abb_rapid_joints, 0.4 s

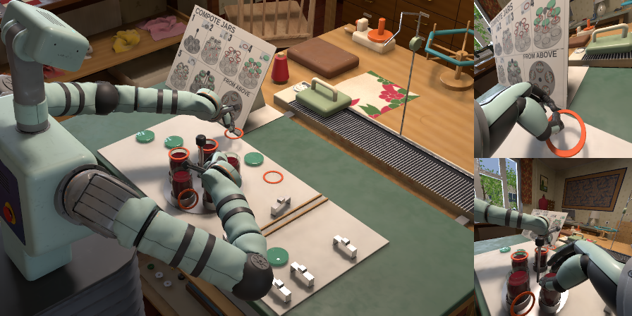R joints 42 57 -49 125 56 -39 77, 425 -39 167, -9 69 -72, 92 33 21, 24, tips 12 21 105, 17 57 106, 3 57 105. L joints 66 27 -57 51 43 -73 131, 708 196 47, 35 -24 -91, -57 -82 -1, 0, tips 15 -30 91, 17 -43 92, 6 -37 56. Torso joints 259. Base. Camera -345 -1130 1195, 50 62 -60, 77 -63 -1
T_ROB_R: MoveAbsJ [42.3,56.6,-48.9,125.1,56.4,-39.0,77.5], vmax, fine, tool0;
T_ROB_R: g_MoveTo 23.5;
T_ROB_R: Set_thumb [12.5,20.8,104.8];
T_ROB_R: Set_index [17.4,57.0,105.5];
T_ROB_R: Set_middle [3.4,56.9,105.3];
T_ROB_L: MoveAbsJ [66.2,27.0,-57.3,50.6,43.0,-72.7,131.0], vmax, fine, tool0;
T_ROB_L: g_MoveTo 0.0;
T_ROB_L: Set_thumb [15.2,-29.7,90.7];
T_ROB_L: Set_index [16.6,-43.3,91.8];
T_ROB_L: Set_middle [5.5,-37.3,55.6];
Set_torso [258.6];
Set_base [0.0,0.0,0.0];

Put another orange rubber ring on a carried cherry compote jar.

T_ROB_R: MoveAbsJ [27.5,46.4,-43.3,132.3,41.3,-53.4,99.5], vmax, fine, tool0;
T_ROB_R: g_MoveTo 9.9;
T_ROB_R: Set_thumb [13.0,27.3,103.3];
T_ROB_R: Set_index [17.4,50.7,104.1];
T_ROB_R: Set_middle [3.3,53.4,104.8];
T_ROB_L: MoveAbsJ [66.2,26.9,-57.3,50.5,43.0,-72.7,131.0], vmax, fine, tool0;
T_ROB_L: Set_thumb [15.2,-32.9,89.3];
T_ROB_L: Set_index [16.9,-40.6,90.4];
T_ROB_L: Set_middle [5.5,-37.4,55.6];
Set_base [0.1,-0.2,0.0];
